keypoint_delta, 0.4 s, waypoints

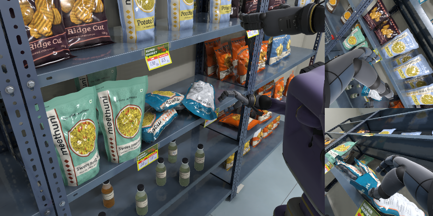R 288 557 1098, -88 47 -5, -47 -88 -1, 49, tips 17 8 106, 26 73 107, 7 73 107. L 258 96 702, -5 2 100, 95 -31 5, 83, tips 17 11 104, 26 -92 107, 7 -92 107. Camera 1547, 0 46 89, 100 1 0

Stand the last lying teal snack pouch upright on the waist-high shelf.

R459533512502504500498496500t500499500i500499500m500500500 L500500500
